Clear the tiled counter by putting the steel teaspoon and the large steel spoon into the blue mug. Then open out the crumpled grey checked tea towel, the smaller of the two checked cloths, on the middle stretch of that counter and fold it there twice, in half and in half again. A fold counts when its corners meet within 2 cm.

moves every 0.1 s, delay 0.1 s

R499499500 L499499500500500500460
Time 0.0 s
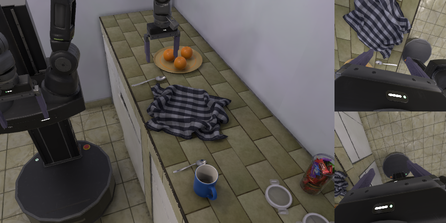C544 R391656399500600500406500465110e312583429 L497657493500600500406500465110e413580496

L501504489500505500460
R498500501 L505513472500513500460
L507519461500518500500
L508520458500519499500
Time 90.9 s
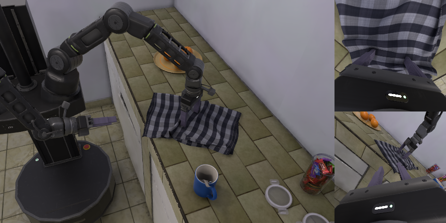C544 R448701445582530549551425459046e353606421 L529720468501600499440500420100e458608484

R495504518494488492500 L477502509501519501500
R496502511496493494500 L475502508501519501500
R498501505499497497500 L472502507501519500500
L471502506500519500500
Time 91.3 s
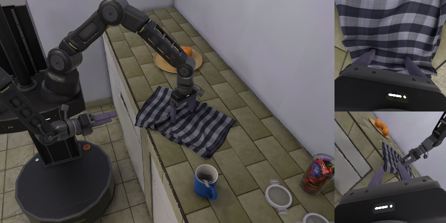C544 R446703453576525560548416474046e357611420 L520720471500600500420500440100e453602488

L473502506500517500500
L482502505501511500500
L491502503501505500500
hold
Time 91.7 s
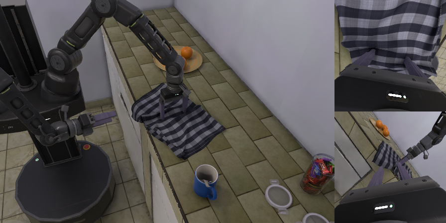C544 R446703453576524561547416474046e357611420 L511720473501600499408500460100e448597491

L497502501
hold
hold
hold
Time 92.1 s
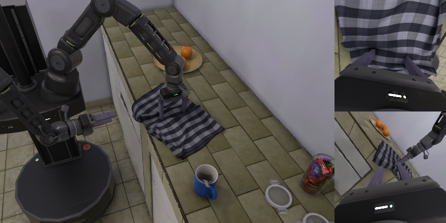C544 R447703453576524560547416474046e357611420 L510720473500600499408500460100e447597491

hold
hold
hold
L498502502500493500500
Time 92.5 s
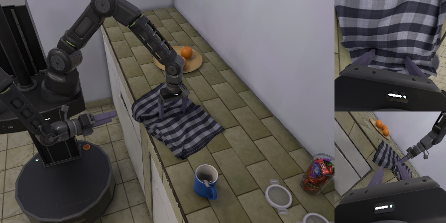C544 R447703453576524560547416474046e357611420 L510720473500600500408500460100e447597491

L499502502500486500500
L500502501501483500500
L500499501501484500500
L499481501500490500500
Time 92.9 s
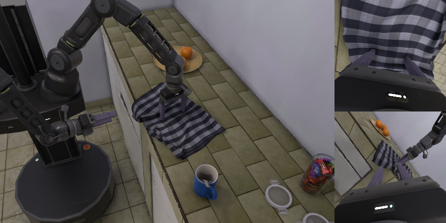C544 R446703453576524560547416474046e357611420 L511720473500600500416500446100e448597490

L499460499500496499490
L499453490500499500460
L501460479500500500460
L504476465500500500460
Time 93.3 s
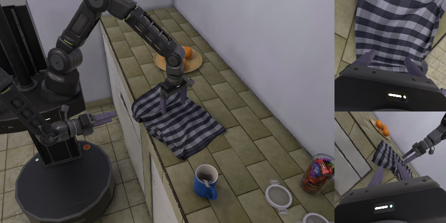C544 R446703453576524561547416474046e357611420 L511706472500600500421500438100e442592491

L504490456500500500460
L504498451500500500460
L504499450500500500465e516513483
L504498451
